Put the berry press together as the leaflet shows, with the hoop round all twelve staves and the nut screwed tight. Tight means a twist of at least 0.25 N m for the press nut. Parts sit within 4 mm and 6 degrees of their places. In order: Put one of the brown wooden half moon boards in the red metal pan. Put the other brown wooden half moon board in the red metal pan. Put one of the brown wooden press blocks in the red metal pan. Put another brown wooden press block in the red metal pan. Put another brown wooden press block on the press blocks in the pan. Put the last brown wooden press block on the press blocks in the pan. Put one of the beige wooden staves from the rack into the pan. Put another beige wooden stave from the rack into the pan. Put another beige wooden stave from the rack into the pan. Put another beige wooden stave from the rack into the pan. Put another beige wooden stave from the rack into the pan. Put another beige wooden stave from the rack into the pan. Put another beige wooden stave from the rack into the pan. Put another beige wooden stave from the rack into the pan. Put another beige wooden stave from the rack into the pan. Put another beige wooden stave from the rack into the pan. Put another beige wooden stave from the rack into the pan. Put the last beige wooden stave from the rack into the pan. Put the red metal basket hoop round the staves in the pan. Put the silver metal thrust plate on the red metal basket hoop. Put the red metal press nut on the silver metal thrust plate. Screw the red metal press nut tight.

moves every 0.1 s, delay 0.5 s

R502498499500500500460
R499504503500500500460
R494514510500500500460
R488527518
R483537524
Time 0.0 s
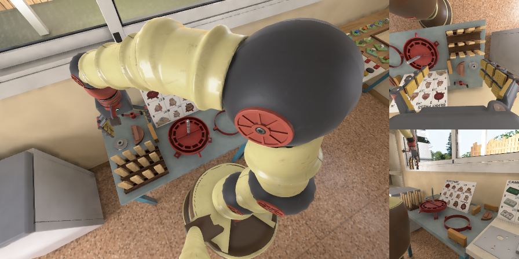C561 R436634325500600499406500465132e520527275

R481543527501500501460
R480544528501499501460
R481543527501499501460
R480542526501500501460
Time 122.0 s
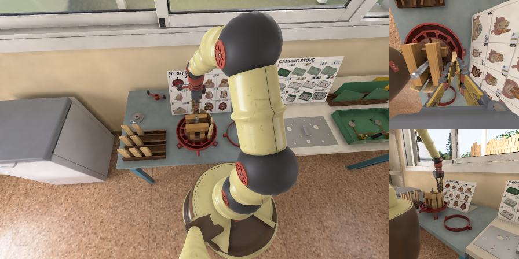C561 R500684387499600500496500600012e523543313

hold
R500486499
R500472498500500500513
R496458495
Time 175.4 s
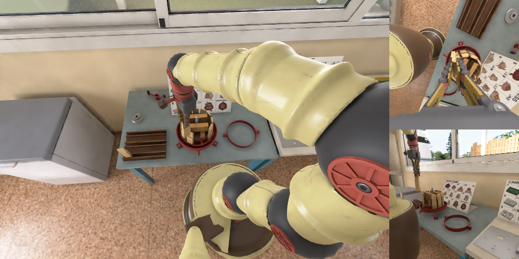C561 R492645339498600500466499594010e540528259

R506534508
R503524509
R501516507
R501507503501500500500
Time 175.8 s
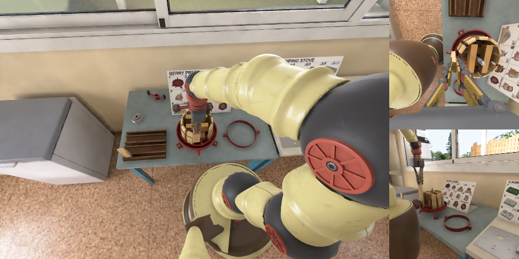C561 R501664339499600499494500600010e537530265

hold
hold
hold
R501499501
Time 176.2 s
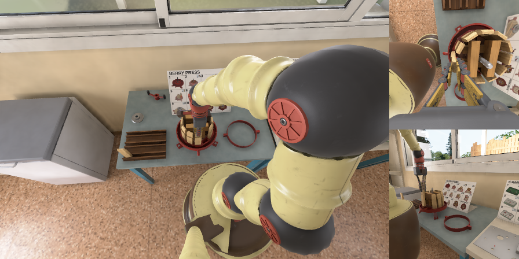C561 R503676342499600500496500600010e533532275

R501501502
R502502503
R502503503
R502504502
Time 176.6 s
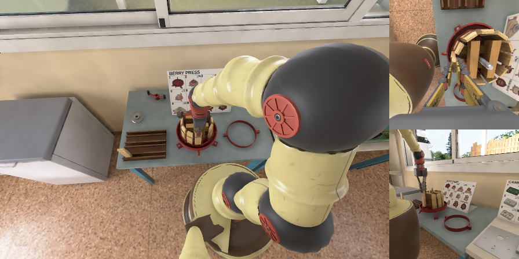C561 R503676343499600500496500600010e532532276

R501504501
R501504500
R501504499
R501505499
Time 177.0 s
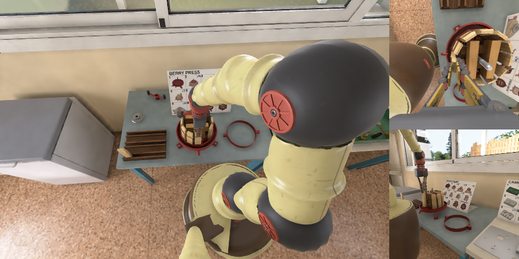C561 R503678344499600500496500600010e532533278

R501504499
R501504499
R502505499
R502505499
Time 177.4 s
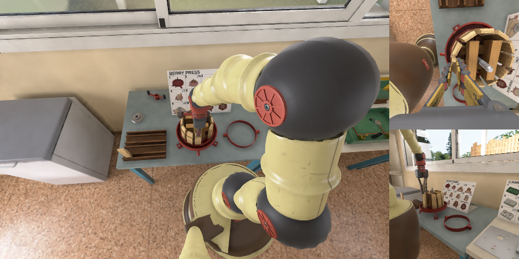C561 R503680344499600500496500600010e531533280

R501504499
R501503500
R501502500
hold
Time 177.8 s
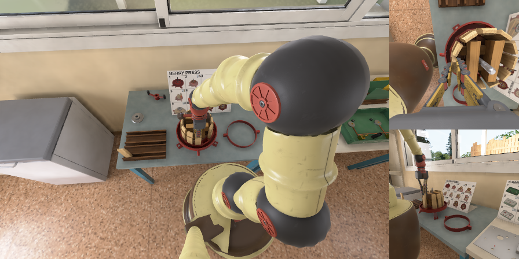C561 R503683344499600500496500600010e530534282

hold
R501499500
hold
hold
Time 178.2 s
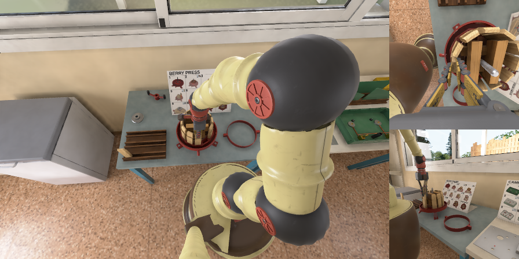C561 R503684344499600500496500600010e529535283

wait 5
R501499499500500500514
R501499499500500500509
hold
hold
hold
hold
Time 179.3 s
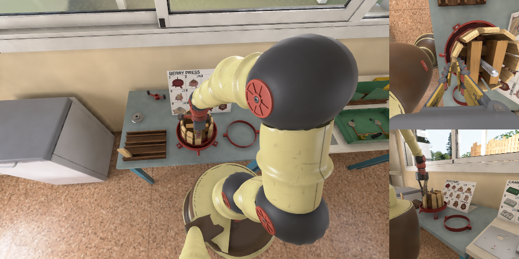C561 R503684345499600500496500600010e529535283

hold
hold
R501486500
R500472500500501500513
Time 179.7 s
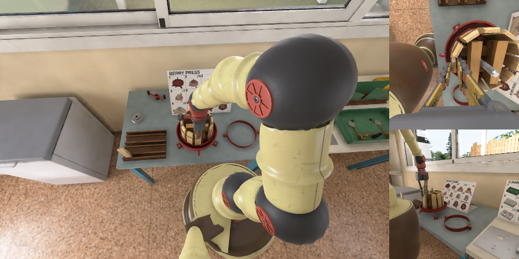C561 R503684344499600500496500600019e529535283

R495459499
R486456496500500500500
R470465493
R456480490
R447496490
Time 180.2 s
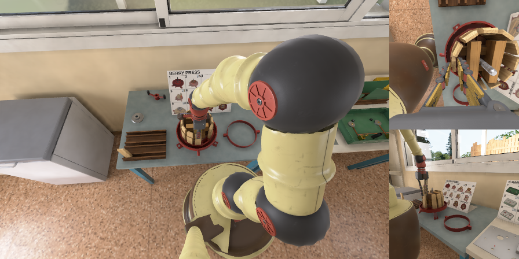C561 R503679344499600500497500600019e531533279

R445505492
R444510492
R444512491
R444512491
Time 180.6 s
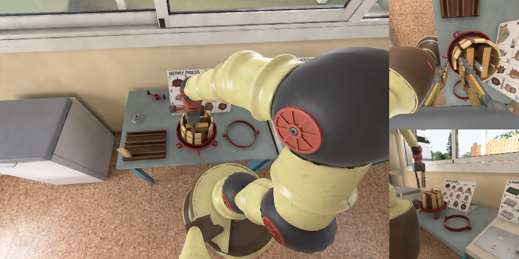C561 R491666343500600501497499600032e532530273

R445511491
R445510490
R445510490
R445512490
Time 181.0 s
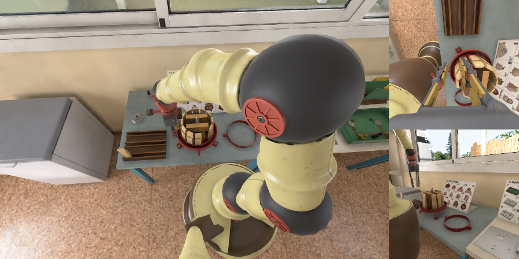C561 R468669339501600501497499600032e523532280

R446513491
R446512490
R446510489
R446511489
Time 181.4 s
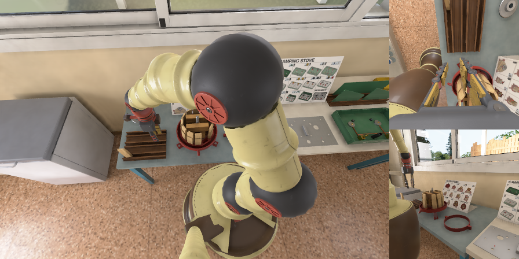C561 R445674336501600500497500600032e508537287

R449512490
R456511492
R464508493
R474504494
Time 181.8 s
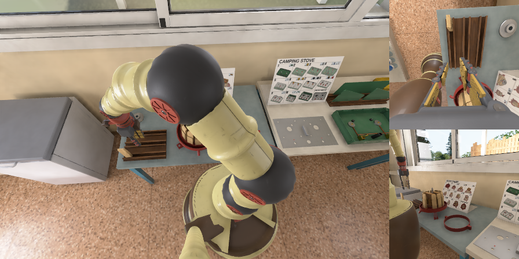C561 R423679332501600500497500600032e493543290

R483502495
R492501497
hold
hold
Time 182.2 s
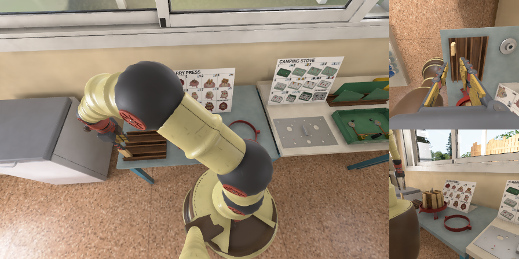C561 R404683329500600500497500600032e480551292

hold
R501507500
R501516501
R502522501
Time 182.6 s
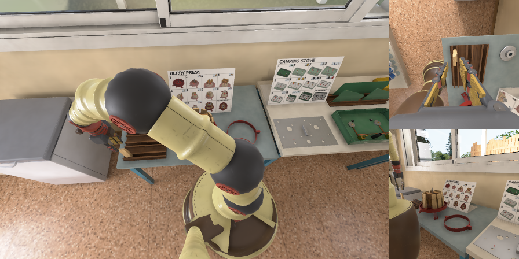C561 R399685328500600500497500600032e477553292

R501520501500500501468
R501516500
R502510500
R502504499
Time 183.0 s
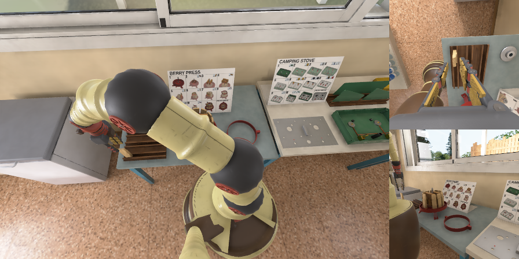C561 R399688329500600500497500600032e475555293

R502500499
hold
hold
hold
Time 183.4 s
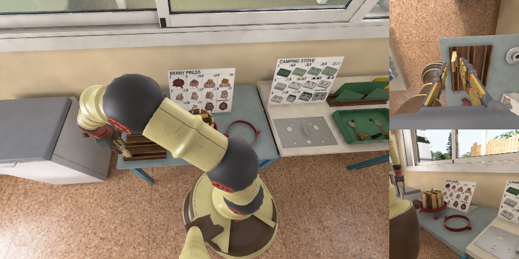C561 R399696329499600500497500600031e473558294

R501486499
R502472498500499500500
R507457499500495500500
R515451500500489500500
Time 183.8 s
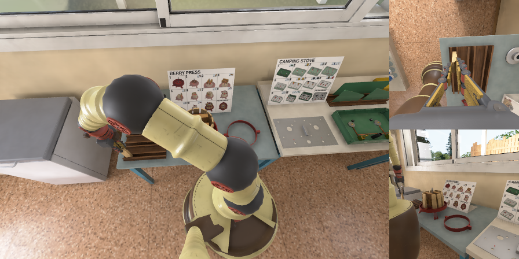C561 R399696329499600500497500600011e473558295

R526450504500479500500
R536456506500469499500
R545466506500461499500
R551474506500457499500
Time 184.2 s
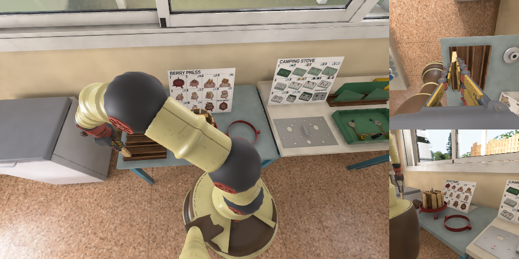C561 R400687328499600500494500600010e478553292

R553480505500455499500
R553481505500454499500
R553481505500454499500
R553481506501454499500
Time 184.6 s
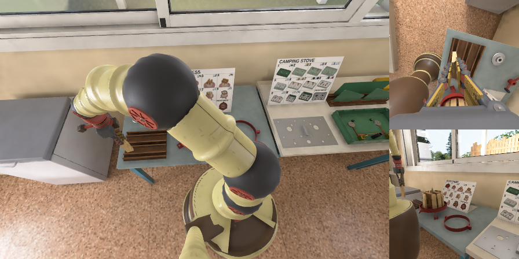C561 R413669330498600500455499589010e492542289

R554482507501453498500
R554483508501453498500
R553484508500454499500
R553484507500454499500
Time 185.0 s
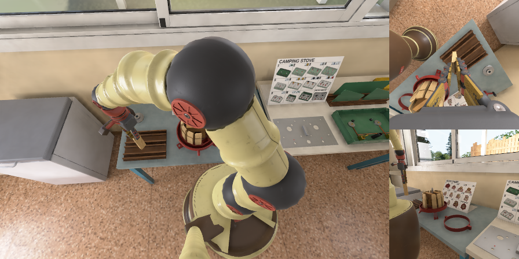C561 R434662331498600499410498544010e509535283

R553483506501454499500
R553483506501454498500
R553483505501454498500
R553483506501454498500
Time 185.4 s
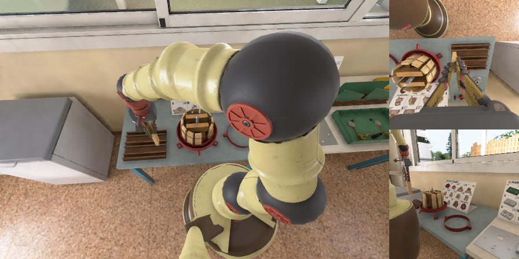C561 R455655333498600499402498479010e524530276

R553482506500454499500
R554481507500454499500
R553483507501454498500
R552488507501454498500
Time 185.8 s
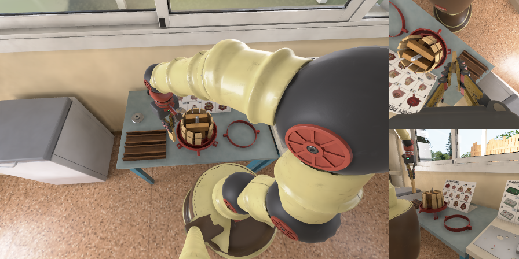C561 R477649335499600499435499424010e535528267

R548503507501457498500
R543520507500462499500
R531538505500474498500
R518548504501485498500
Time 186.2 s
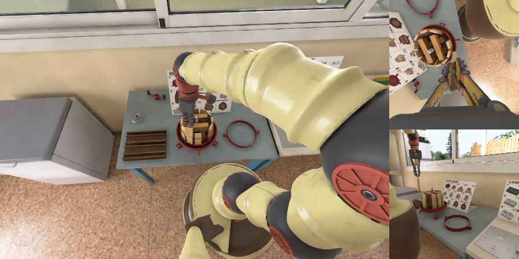C561 R499642338499600500496499400010e541528256

R510551503501493499500
R505548502501496500500
R501541503
R498533505
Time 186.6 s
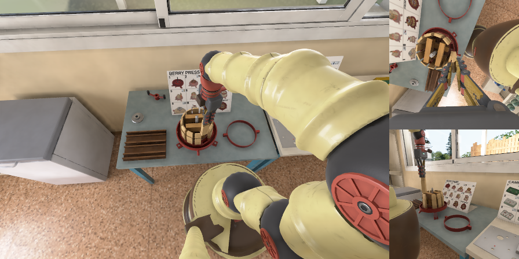C561 R516649342499600499546500411010e539528256

R496523507
R496516506
R498507503
hold
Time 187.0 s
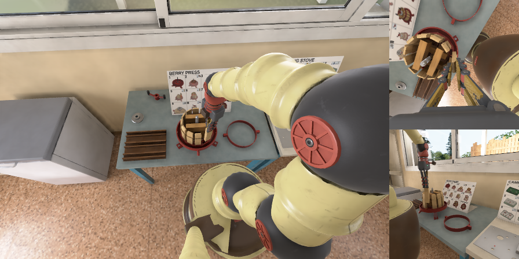C561 R518671344501600500553499415010e536531269

hold
hold
R501499500
hold
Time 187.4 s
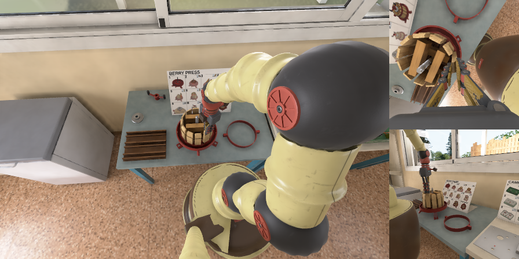C561 R517677346501600500553500415010e534532277

R500499501
hold
hold
hold
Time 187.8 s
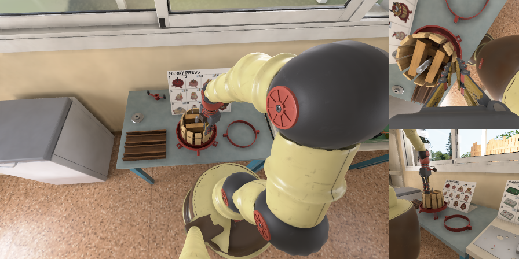C561 R517677346501600500553500415010e534532277

R501500499
R500502499
R499504499500499500500
R499505500
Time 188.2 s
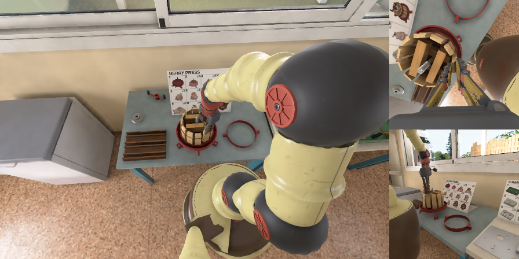C561 R517677346501600500553500415010e534532277

R500505500
R501504499
R502504499
R502505499
R501505499
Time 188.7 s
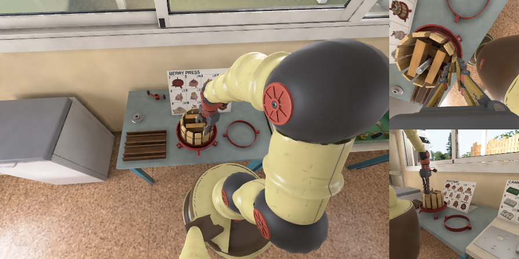C561 R516679346501600500553500415010e533533279

R501505499
R501505499
R501505500
R501504500
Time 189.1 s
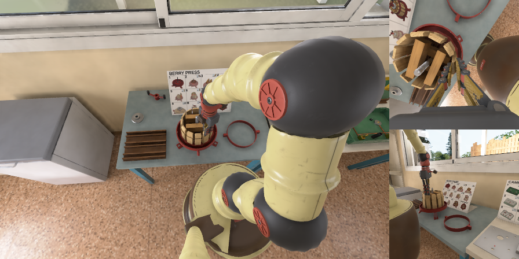C561 R516681346501600500553500415010e533534281

R501502500
R501499499
hold
hold
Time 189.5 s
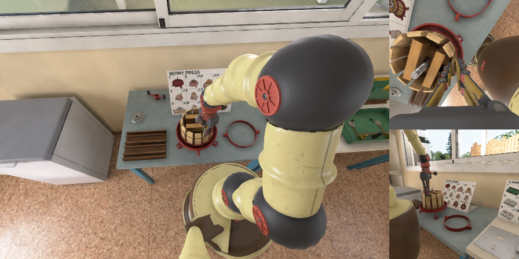C561 R516684346501600500553500415010e532534283

hold
hold
hold
R501499499500500500515
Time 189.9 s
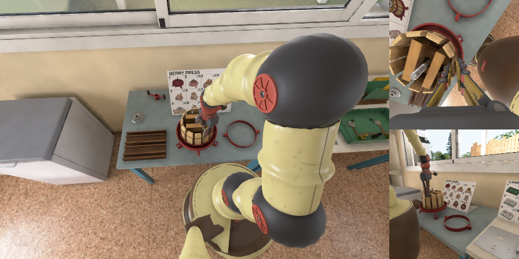C561 R516684346501600500553500415010e532535283

R501500499500500500509
hold
hold
hold
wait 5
